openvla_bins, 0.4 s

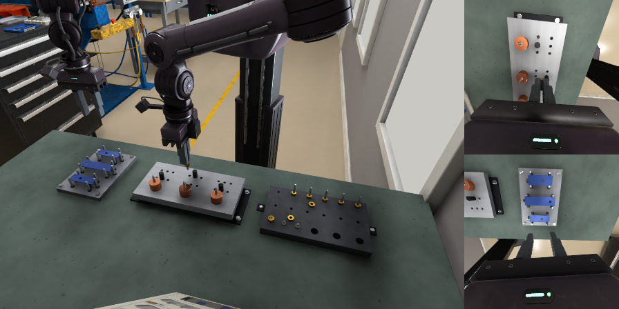R -389 -121 789, 0 79 61, -99 -10 13, 34. L -122 10 730, 1 79 61, 27 -59 76, 5. Base. Camera 571, 0 -79 -61

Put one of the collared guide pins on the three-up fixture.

128 128 128 128 128 128 79 83 126 133 128 128 128 0 128 128 128
